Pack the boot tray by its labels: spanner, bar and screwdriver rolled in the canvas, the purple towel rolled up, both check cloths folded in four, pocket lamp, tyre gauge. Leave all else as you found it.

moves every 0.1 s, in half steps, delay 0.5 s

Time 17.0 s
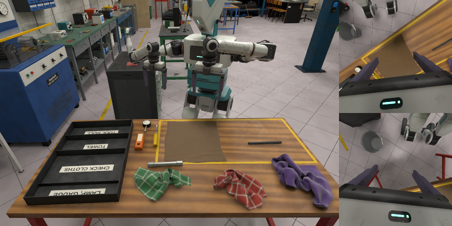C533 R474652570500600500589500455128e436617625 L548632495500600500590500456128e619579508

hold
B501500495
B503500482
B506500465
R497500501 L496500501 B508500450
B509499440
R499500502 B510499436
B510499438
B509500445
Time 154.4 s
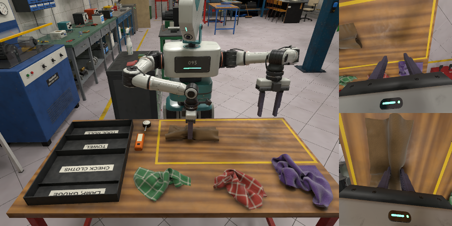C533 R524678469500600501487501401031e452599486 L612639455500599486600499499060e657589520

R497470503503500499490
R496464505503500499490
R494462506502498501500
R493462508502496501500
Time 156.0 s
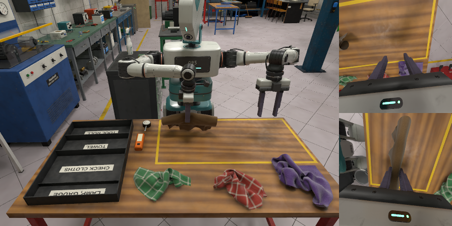C533 R521654473501600508492508401025e448589489 L612639455500599486600499499060e657589520

hold
hold
hold
hold
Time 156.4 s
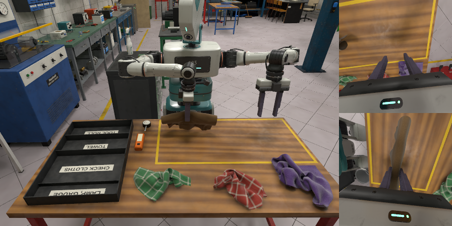C533 R520652473500600509492509401025e448588489 L612639455500599486600499499060e657589520

hold
hold
hold
hold
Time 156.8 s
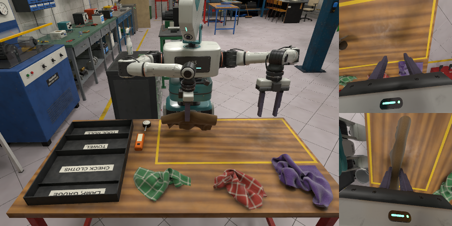C533 R520652473500600509492509401025e448588489 L612639455500599486600499499060e657589520

hold
hold
R496490501
R489480501
R484472499498498499500
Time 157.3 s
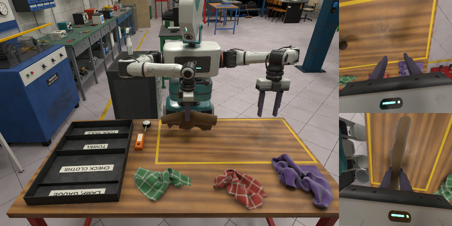C533 R520652473500600509492509401025e448588489 L612639455500599486600499499060e657589520

R480470497
R477474499
R475480498498500499500
R472488497
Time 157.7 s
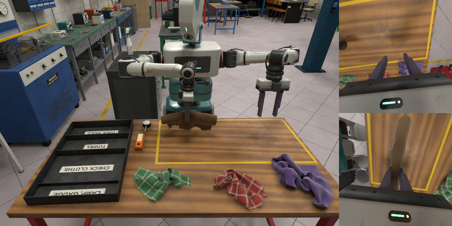C533 R520652473500600509492509401025e447588489 L612639455500599486600499499060e657589520

R467496497
R463498496500498500500e470496515
R457498496
R449498496497498501500
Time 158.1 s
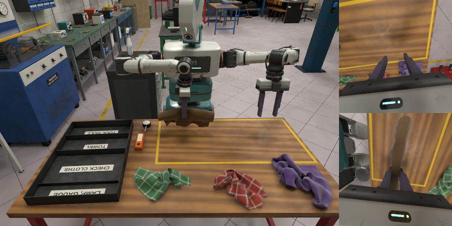C533 R516646473500600508493508401025e444586491 L612639455500599486600499499060e657589520

R443500494
R441498493
R439498492500498500500
R435498493
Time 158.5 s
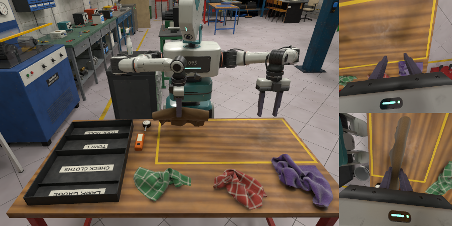C533 R510645472501600507493507400025e437585494 L612639455500599486600499499060e657589520

R430500494497498501500
R427498492
R425496490
R423496489500498500500
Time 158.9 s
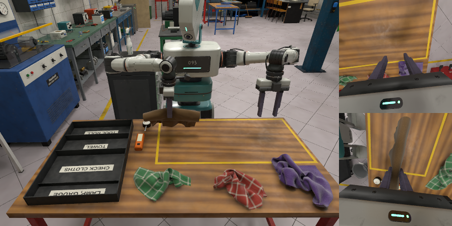C533 R498645471500600506495506400025e428587499 L612639455500599486600499499060e658589520

R423498491497498501500
R421498490e467504542
R422498489e470502540
R422496489500498500500
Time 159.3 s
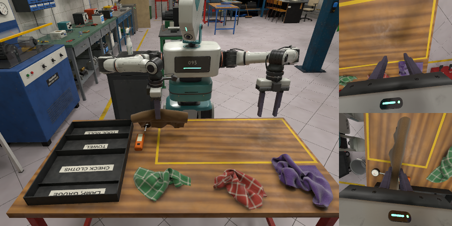C533 R481645469500600505496505400025e418589507 L612639455500599486600499499060e658589520

R421498490
R421498490497498501500
R423496489
R425496492
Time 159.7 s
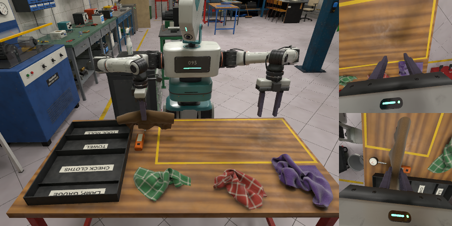C533 R464645467500600503497503400025e410591516 L612639455500599486600499499060e657589520

R427496492497498501500
R427498492
R429500491
R434498490
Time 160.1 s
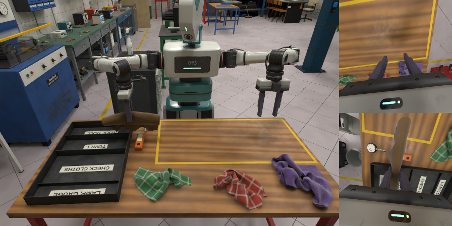C533 R446645465500600503499503400025e404593523 L612639455500599486600499499060e657589520

R437496492
R444498492497498501500
R448498491
R454498493
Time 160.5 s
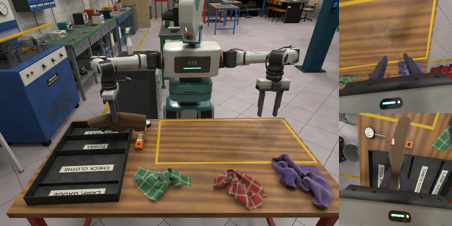C533 R432645463500600502500502400025e401595529 L612639455500599486600499499060e657589520

R459498497
R465498499
R469498498
R475500498
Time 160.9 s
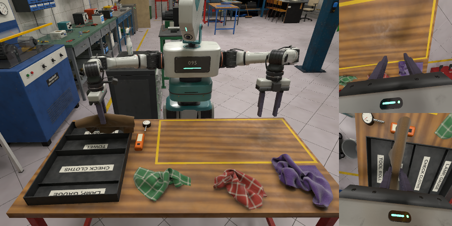C533 R417645461500600501500501400025e400596531 L612639455500599486600499499060e657589520

R478502497
R480504497500498500500e501494503
R484504499
R486502497
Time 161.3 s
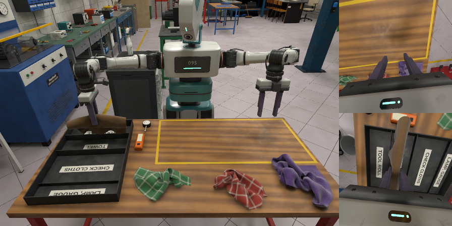C533 R406645460500600501501501400025e400596532 L612639455500599486600499499060e657589520

R488504498
R489506501
R491504501
hold
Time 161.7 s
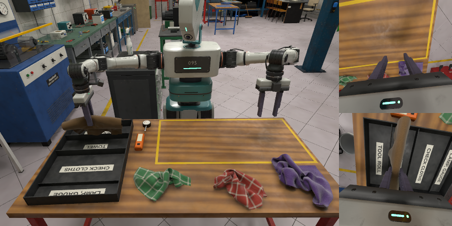C533 R401646459500600501501501400025e400596532 L612639455500599486600499499060e657589520

hold
hold
hold
hold
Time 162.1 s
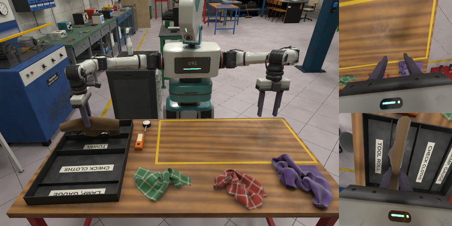C533 R398648459500600501501501400025e400596532 L612638455500599486600499499060e657589520

R502504501
R504512501498500499500
R506522502
R506526502
R506524502
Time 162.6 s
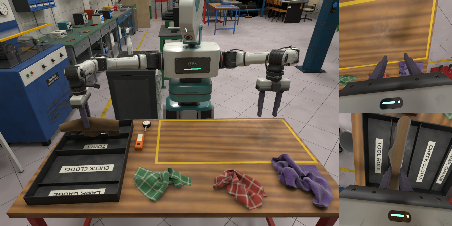C533 R398648459500600501501501400025e400596532 L612639455500599486600499499060e657589520

R504520506
R503516511
R501512515
R501508523
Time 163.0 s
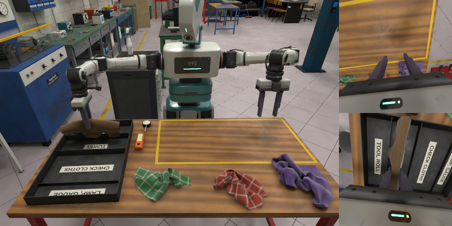C533 R398652459500600500501500400025e399597533 L612639455500599486600499499060e657589520

R500508532
R501506536501498498500
R501508534
R504508533
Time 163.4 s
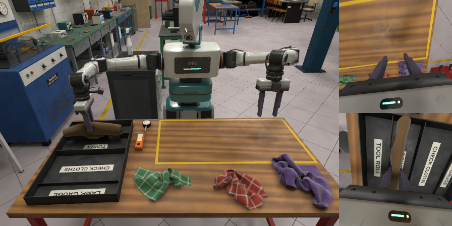C533 R399657460500600500501500400025e399599535 L612639455500599486600499499060e657589520

R504508533
R502508532
R500508532
R499510529
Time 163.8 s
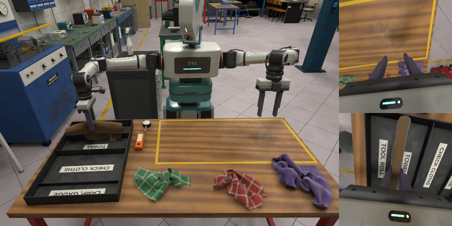C533 R399659467500600500502500400025e396601541 L612639455500599486600499499060e657589520

R499512529
R501514528
R502514526502500501500
R500514525
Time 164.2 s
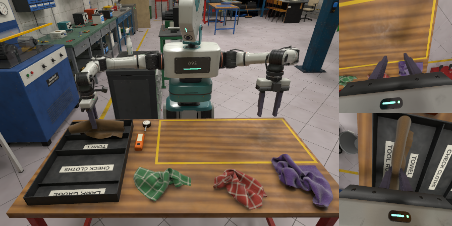C533 R399662475500600500502500400025e395602548 L612639455500599486600499499060e657589520

R501514523503500499500
R502514520504500499500
R502514513506500500500
R501514509506500500500
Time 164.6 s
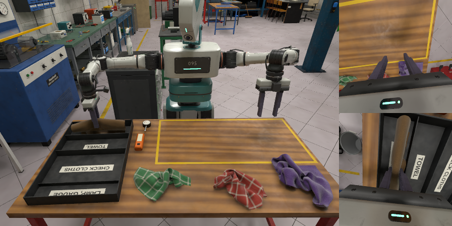C533 R399665481500600500502500400025e394603555 L612639455500599486600499499060e657589520

R501514504506500500500
R499512502506500500500
R499510504508500501500
R501508504510500501500
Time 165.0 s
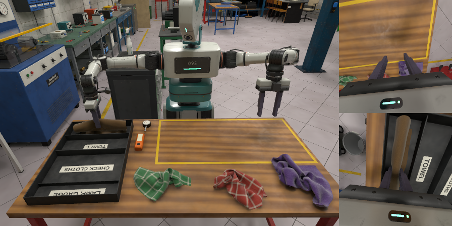C533 R400669486500600503502503400025e394604558 L612639455500599486600499499060e657589520

R501506503510500501500
R500506500515500501500
R501504498516500501500
R500504494519500500500
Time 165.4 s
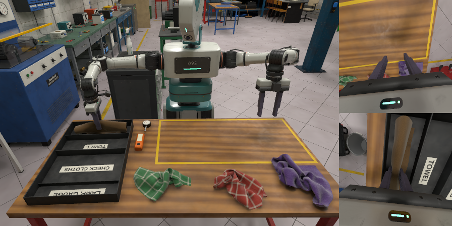C533 R399672486500600508502508400025e394604556 L612639455500599486600499499060e657589520

R499504491523500501500e513492441
R497506489525500502500e518492432
R498506487525500502500e523498432
R498506487523498501500e527504433
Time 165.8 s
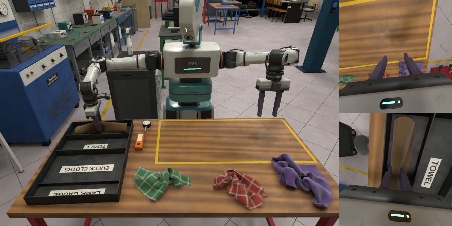C533 R400673487500598518502518402025e394604551 L612639455500599486600499499060e657589520

R497506489523498501500e527504437
R499504491521500501500
R500504494515500499500
R499504497508500501500
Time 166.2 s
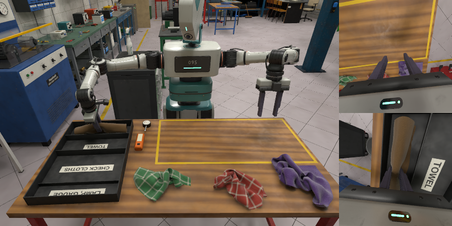C533 R399673485499594535501535406025e397603537 L612639455501599486600499499060e658588520

hold
hold
hold
hold
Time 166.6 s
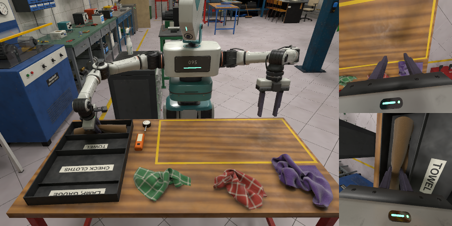C533 R400673482499586551501551414025e404604523 L612639455500599486600499499060e658588520

hold
R500498500500500500500
hold
hold
hold
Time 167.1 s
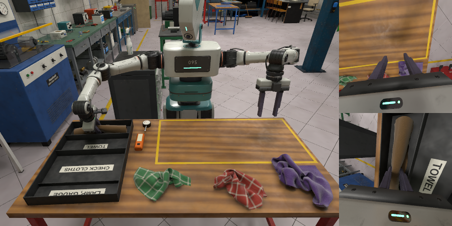C533 R400673482498585553501553415025e406604520 L612639455500599486600499499060e658588520

R500498500
hold
hold
hold
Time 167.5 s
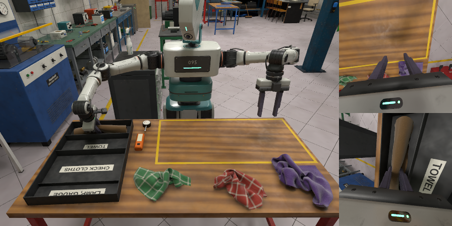C533 R400673482498584553501553416025e406604520 L612639455500599486600499499060e658588520

R498504499500500500515
R498506499498500499512
R497504501
R497504503498498499517
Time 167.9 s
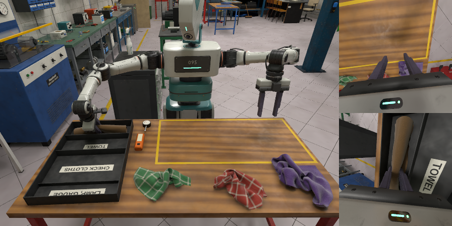C533 R400673482498585553501553415025e405604520 L612639455500599486600499499060e658588520

R497502501
R497498501500500500508
R499496502
R499496502497500501504
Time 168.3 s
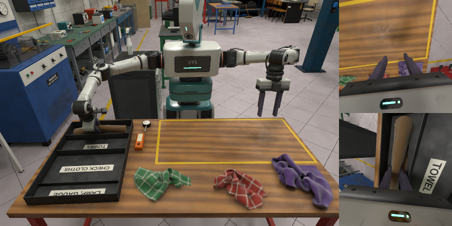C533 R399673482499585553501553415025e405604520 L612639455500599486600499499060e658588520

R499496502494500500500
R502496501494500500505
R502496501494500500500
R501496498492500499500
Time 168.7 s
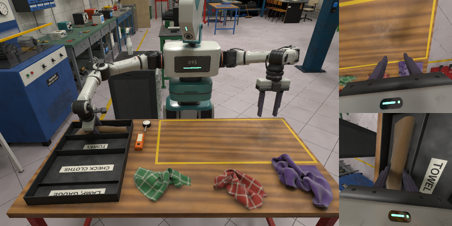C533 R399673483498585552502552415047e405604521 L612639455500599486600499499060e658588520

R499492497492500499500
R499488496492500499500
R500482494490500499500
R498478493490500499503
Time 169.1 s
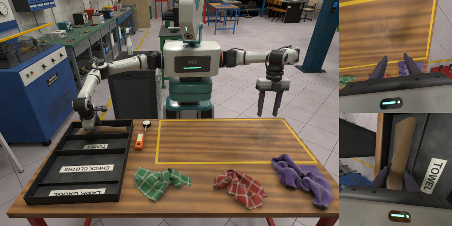C533 R399673483498587549502549413056e403603524 L612639455500599486600499499060e658588520

R499476491487500500500
R501476492487500500504
R500476494487500500500
R500474494487500500500
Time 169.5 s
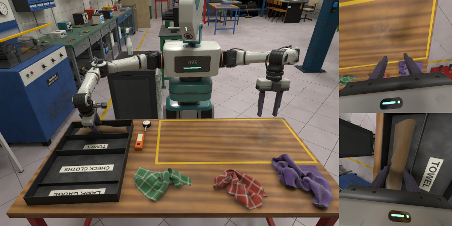C533 R399671482498590543502543410056e401602527 L612639455500599486600499499060e658588520

R504472495487500500500
R508468494485500499500
R515464494485500499500
R521460494485500499500
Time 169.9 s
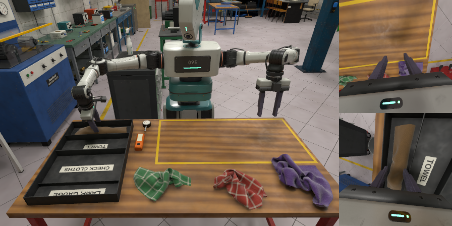C533 R399665481499594534502534406060e399601532 L612639455500599486600499499060e658588520

R523460495485500499500
R523464495484500497500
R520472496486500497500
R516480497490500499500
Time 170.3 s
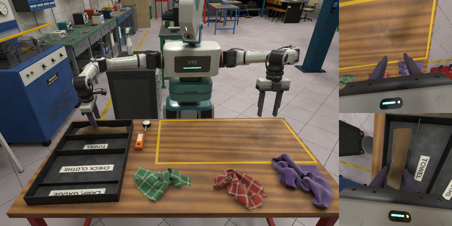C533 R400659479498597524502524403060e398600537 L612639455500599486600499499060e658588520

R509490499494500500500
hold
hold
hold
